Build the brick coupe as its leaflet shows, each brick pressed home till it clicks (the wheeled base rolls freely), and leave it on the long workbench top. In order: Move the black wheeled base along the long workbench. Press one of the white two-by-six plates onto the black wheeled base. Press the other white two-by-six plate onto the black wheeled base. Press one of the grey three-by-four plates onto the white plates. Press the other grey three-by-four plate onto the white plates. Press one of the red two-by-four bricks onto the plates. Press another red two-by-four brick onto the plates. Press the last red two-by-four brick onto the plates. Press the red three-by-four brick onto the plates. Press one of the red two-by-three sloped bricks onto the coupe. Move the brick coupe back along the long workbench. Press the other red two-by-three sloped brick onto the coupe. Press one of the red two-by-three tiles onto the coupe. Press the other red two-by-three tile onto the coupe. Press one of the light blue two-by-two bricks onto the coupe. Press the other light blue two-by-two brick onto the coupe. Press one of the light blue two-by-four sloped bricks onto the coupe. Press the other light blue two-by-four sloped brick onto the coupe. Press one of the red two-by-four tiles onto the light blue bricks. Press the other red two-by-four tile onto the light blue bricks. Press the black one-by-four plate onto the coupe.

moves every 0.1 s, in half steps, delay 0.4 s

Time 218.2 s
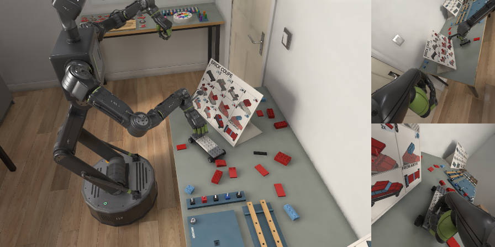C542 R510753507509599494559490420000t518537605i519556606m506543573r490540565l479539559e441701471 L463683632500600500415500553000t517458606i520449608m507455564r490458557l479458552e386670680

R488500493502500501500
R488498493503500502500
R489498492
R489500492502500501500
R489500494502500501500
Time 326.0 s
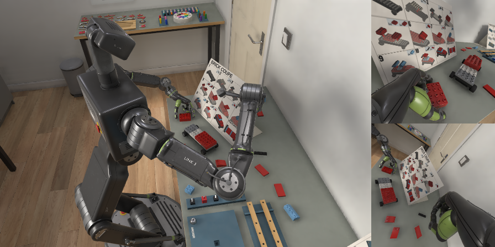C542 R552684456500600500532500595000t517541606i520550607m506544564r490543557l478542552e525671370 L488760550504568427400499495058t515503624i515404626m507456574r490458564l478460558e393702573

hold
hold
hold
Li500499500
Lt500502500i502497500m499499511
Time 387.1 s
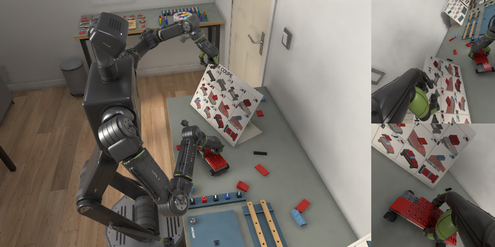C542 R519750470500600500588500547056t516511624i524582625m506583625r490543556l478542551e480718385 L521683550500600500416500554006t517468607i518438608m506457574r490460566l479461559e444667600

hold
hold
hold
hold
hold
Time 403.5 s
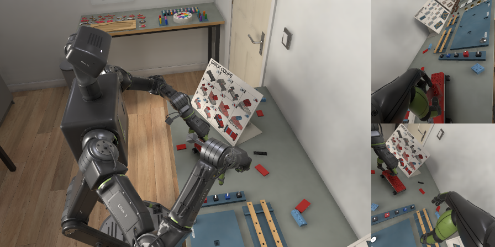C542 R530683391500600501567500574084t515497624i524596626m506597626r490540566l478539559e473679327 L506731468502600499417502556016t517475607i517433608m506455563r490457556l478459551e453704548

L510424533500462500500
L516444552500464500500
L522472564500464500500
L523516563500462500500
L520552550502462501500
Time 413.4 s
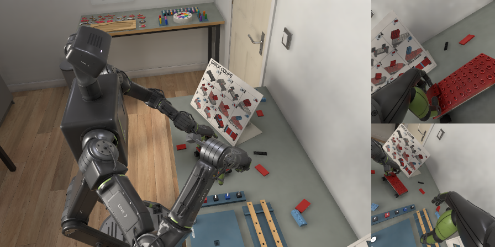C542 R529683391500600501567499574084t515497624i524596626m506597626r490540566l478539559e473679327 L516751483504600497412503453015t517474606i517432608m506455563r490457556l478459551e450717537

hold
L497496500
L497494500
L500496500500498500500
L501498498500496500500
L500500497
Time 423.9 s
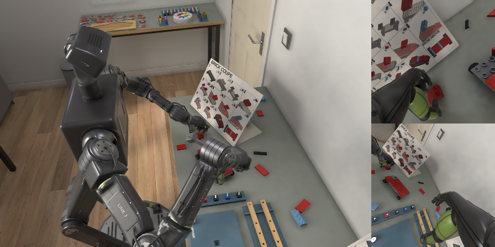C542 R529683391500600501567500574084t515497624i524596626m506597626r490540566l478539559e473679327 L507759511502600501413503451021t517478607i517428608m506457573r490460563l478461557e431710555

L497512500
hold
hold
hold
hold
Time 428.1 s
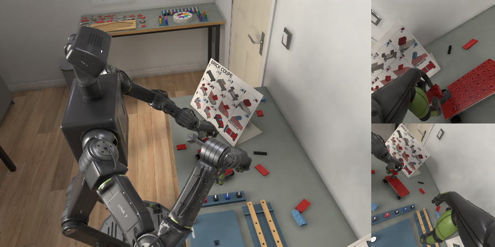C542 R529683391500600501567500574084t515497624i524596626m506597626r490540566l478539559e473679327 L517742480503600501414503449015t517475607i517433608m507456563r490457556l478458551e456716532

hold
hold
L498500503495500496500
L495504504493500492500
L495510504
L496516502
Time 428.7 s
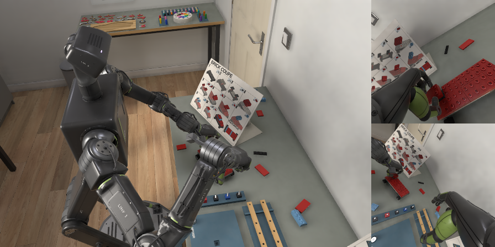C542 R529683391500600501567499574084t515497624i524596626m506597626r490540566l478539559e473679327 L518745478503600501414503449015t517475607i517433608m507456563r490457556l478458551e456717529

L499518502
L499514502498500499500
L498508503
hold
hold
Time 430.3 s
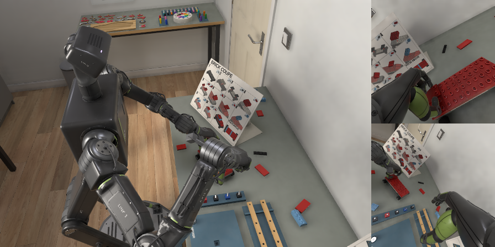C542 R529683391500600501567499574084t515497624i524596626m506597626r490540566l478539559e473679327 L518750477506600494414502450015t517475607i517433608m507456563r490457556l478458551e452719531

L498498503
L496498502
L497498500
hold
hold
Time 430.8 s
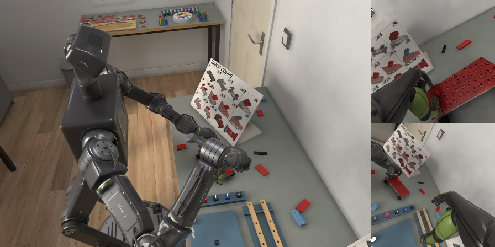C542 R529683391500600501567499574084t515497624i524596626m506597626r490540566l478539559e473679327 L518750477506600494414502450015t517475607i517433608m507456563r490457556l478458551e452719530

hold
hold
hold
hold
hold
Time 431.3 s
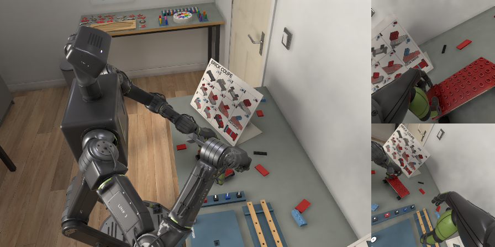C542 R529683391500600501567499574084t515497624i524596626m506597626r490540566l478539559e473679327 L518750477506600494414502450015t517475607i517433608m507456563r490457556l478458551e452719530

hold
L499500502
hold
L498502499
L499498502
L498498503
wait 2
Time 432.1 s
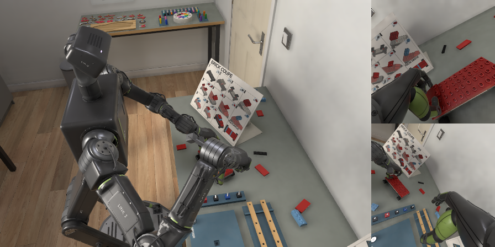C542 R529683391500600501567499574084t515497624i524596626m506597626r490540566l478539559e473679327 L518750477506600494414502450015t517475607i517433608m507456563r490457556l478458551e452719530

hold
hold
hold
hold
hold
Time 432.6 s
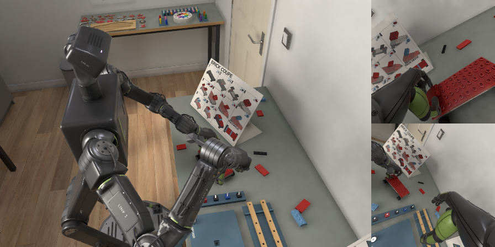C542 R529683391500600501567499574084t515497624i524596626m506597626r490540566l478539559e473679327 L518750477506600494414502450015t517475607i517433608m507456563r490457556l478458551e452719530

hold
hold
L497500500
L497502500
L498502499
L499498502
L496498502
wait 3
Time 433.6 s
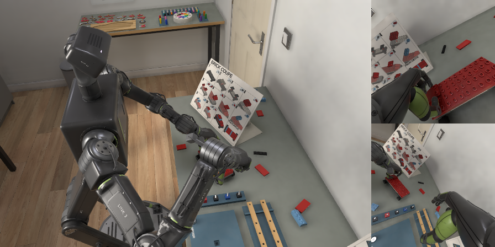C542 R529683391500600501567499574084t515497624i524596626m506597626r490540566l478539559e473679327 L518750477506600494414502450015t517475607i517433608m507456563r490457556l478458551e452719530

hold
hold
L496500502
hold
hold
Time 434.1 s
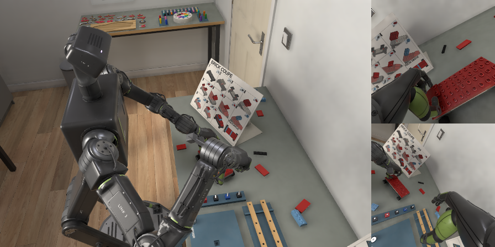C542 R529683391500600501567499574084t515497624i524596626m506597626r490540566l478539559e473679327 L518750477506600494414502450015t517475607i517433608m507456563r490457556l478458551e452719530

L499500502
hold
L499498502
hold
hold
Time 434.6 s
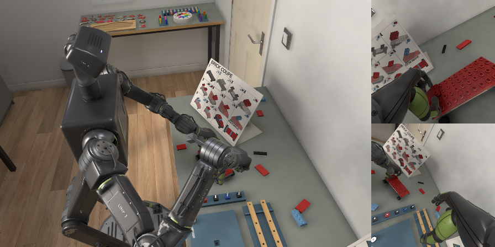C542 R529683391500600501567499574084t515497624i524596626m506597626r490540566l478539559e473679327 L518750477506600494414502450015t517475607i517433608m507456563r490457556l478458551e452719530

hold
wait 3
L498498503
hold
L498496503500500497500
L496496502498500493500
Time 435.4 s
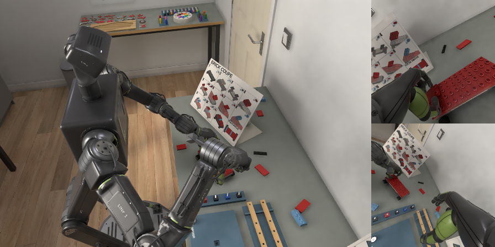C542 R529683391500600501567499574084t515497624i524596626m506597626r490540566l478539559e473679327 L518750477506600494414502450015t517475607i517433608m507456563r490457556l478458551e452719530

L497498500
L498500499
L498502499
L497502498
L497502498
L499498502
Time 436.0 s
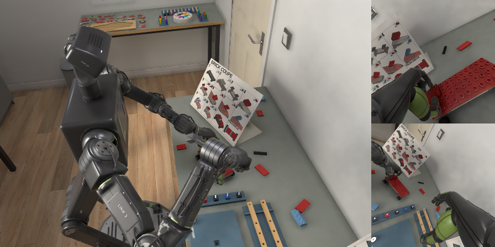C542 R529683391500600501567499574084t515497624i524596626m506597626r490540566l478539559e473679327 L518750477509599493414504450015t517475607i517433608m507456563r490457556l478458551e451720531

L497498500
hold
hold
hold
hold
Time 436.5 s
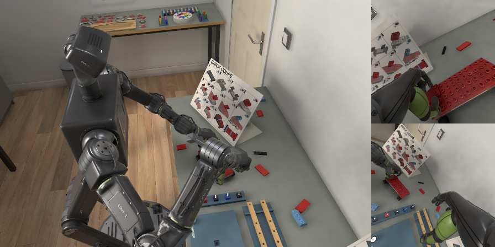C542 R529683391500600501567500574084t515497624i524596626m506597626r490540566l478539559e473679327 L518750476509599493414504450015t517475607i517433608m507456563r490457556l478458551e451720531

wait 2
L498498499
hold
L499498502
hold
L497498500
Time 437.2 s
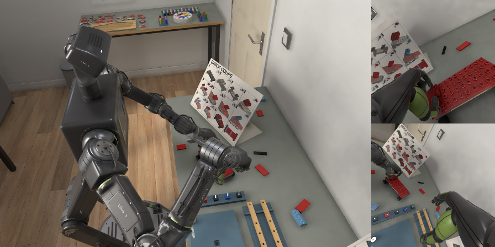C542 R529683391500600501567499574084t515497624i524596626m506597626r490540566l478539559e473679327 L518750476509599493414504450015t517474607i517433608m507456563r490457556l478458551e451720530

L498500499
hold
L498502499
L498502499
L499498502t499491497i502511495m500499500
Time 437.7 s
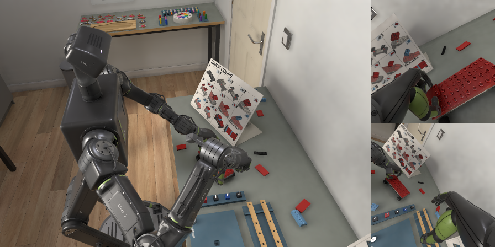C542 R529683391500600501567500574084t515497624i524596626m506597626r490540566l478539559e473679327 L518750476509599493414504450015t517475607i517433608m507456563r490457556l478458551e451720530

hold
hold
hold
hold
hold
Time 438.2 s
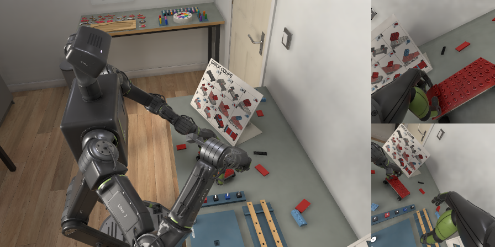C542 R529683391500600501567499574084t515497624i524596626m506597626r490540566l478539559e473679327 L518750475509599493414504450016t517475607i517433608m507455563r490457556l478458551e451720530

L497498500
L496496499
hold
L497496500
L499496502500498500500
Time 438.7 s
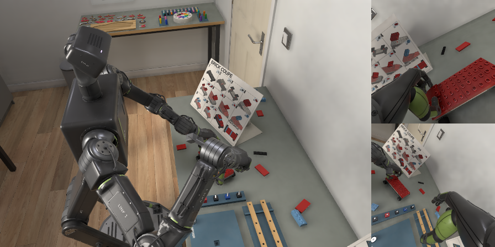C542 R529683391500600501567499574084t515497624i524596626m506597626r490540566l478539559e473679327 L518750475509599493414504450016t517475607i517433608m507455563r490457556l478458551e451720530

L500498500
L498500499
L498500499
L498502499
L498502499
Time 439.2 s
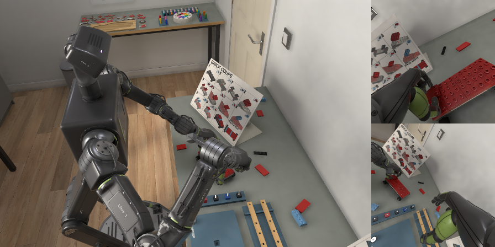C542 R529683391500600501567499574084t515497624i524596626m506597626r490540566l478539559e473679327 L518750475509599493414504449016t516475607i517433608m507455563r490457556l478458551e452720529

L498502499
L498502499
L498502499
L497504500
L496504502
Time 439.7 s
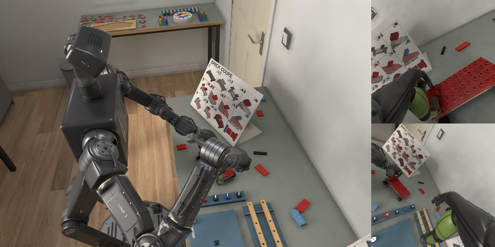C542 R529683391500600501567500574084t515497624i524596626m506597626r490540566l478539559e473679327 L518750475509599493414504449016t516475607i517433608m507455563r490457556l478458551e452720529

L499498502
L499498502
hold
L496498502
hold
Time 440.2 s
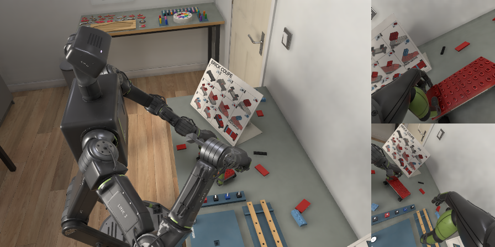C542 R529683391500600501567499574084t515497624i524596626m506597626r490540566l478539559e473679327 L519751474509599493414504449016t516475607i517433608m507455563r490457556l478458551e452720528

hold
hold
L497496500
L497476500
L496456505
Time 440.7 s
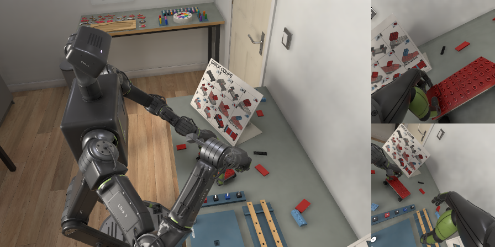C542 R529683391500600501567500574084t515497624i524596626m506597626r490540566l478539559e473679327 L519751474509599493414504449016t516475607i517433608m507455563r490457556l478458551e452720528

L489456527502500501500
L481470556503500502500
L474496578505500504500
L470518590505500504500e451482571
L469530594505500504500t502490496i502510495e444476573
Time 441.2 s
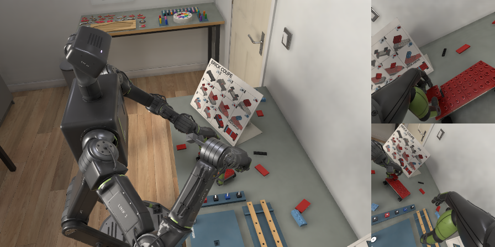C542 R529683391500600501567499574084t515497624i524596626m506597626r490540566l478539559e473679327 L518745475509599493414504449016t516475607i517433608m507455563r490457556l478458551e453720528

L471534591506500505500e442474567
L473534585506500505500e445474556
L474534573505500504500e451474548
L482534547
L490530523503498500500
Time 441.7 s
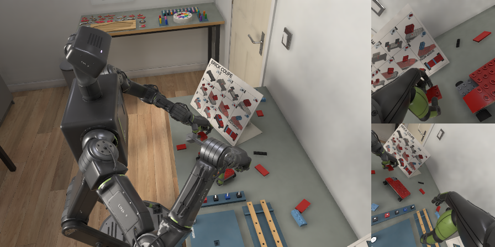C542 R529683391500600501567499574084t515497624i524596626m506597626r490540566l478539559e473679327 L511748498505600498414503449016t517475607i517433608m507455563r490457556l478458551e442715545

L497518508
L499504502500500500500
hold
L497498500
hold
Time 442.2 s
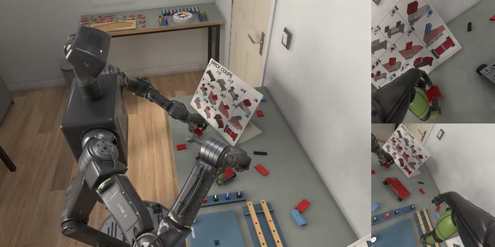C542 R529683391500600501567500574084t515497624i524596626m506597626r490540566l478539559e473679327 L506757512503600502414503449016t517475607i518433608m507455563r490457556l478458551e431710555

hold
hold
L498500499
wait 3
L497500500
L499504502
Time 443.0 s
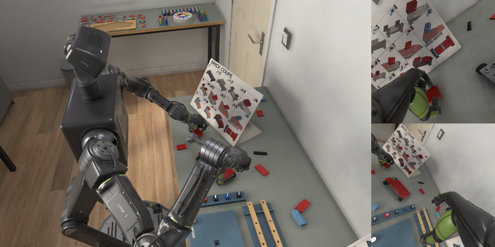C542 R529683391500600501567500574084t515497624i524596626m506597626r490540566l478539559e473679327 L506757511503600501414503449016t517475607i518433608m507455563r490457556l478458551e431711555

L499508502
L499508502
L499508502
L499508502
L497498500
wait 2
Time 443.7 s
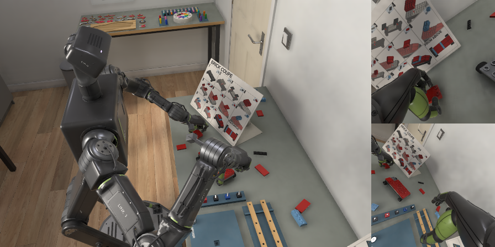C542 R529683391500600501567500574084t515497624i524596626m506597626r490540566l478539559e473679327 L506759511503600501414503449016t517475607i518433608m507455563r490457556l478458551e430711554

L500498500
hold
hold
hold
L498500503
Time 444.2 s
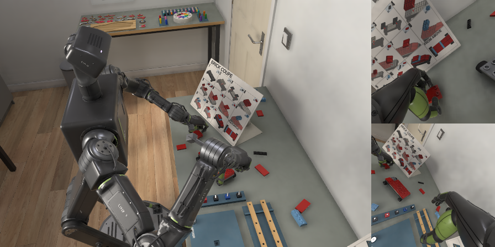C542 R529683391500600501567500574084t515497624i524596626m506597626r490540566l478539559e473679327 L506760511503600501414503449016t517475607i518433608m507455563r490457556l478458551e430711554

L495504506
L492506507
L492506507i501509496
L494506505
L496506505
L498502503
L498502503
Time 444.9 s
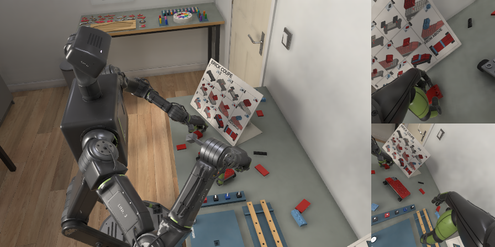C542 R529683391500600501567499574084t515497624i524596626m506597626r490540566l478539559e473679327 L506761513503600501414503449016t518475607i518433608m507455563r490457556l478458551e429711555

hold
hold
L499498502
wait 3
Lt500494497i501506498
Lt500499500i500501500
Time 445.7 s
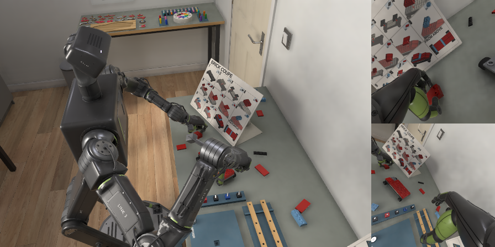C542 R529683391500600501567500574084t515497624i524596626m506597626r490540566l478539559e473679327 L505761513503600501414503449016t518475607i517433608m507455563r490457556l478458551e429711555

Lt500502500i500498500
Lt500504500i500496500
Lt499506500i499493500m500501502r500501502l500501501
Lt499503500i499495500m500501505r501503503l501503503
Lm500500506r500502506l501502505
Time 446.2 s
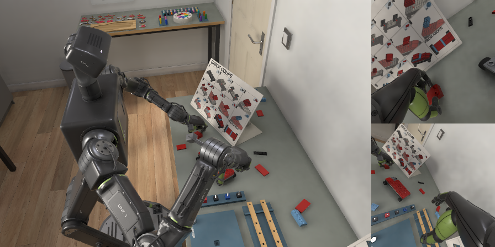C542 R529683391500600501567499574084t515497624i524596626m506597626r490540566l478539559e473679327 L505761513503600501414503449016t518475607i517433608m507455563r490457556l478458551e429711555

Lm500500506l500501503
Lm500500505r500500503l500499504
Lm500501505r500500502l500500503
Lr500500502
Lr500500502
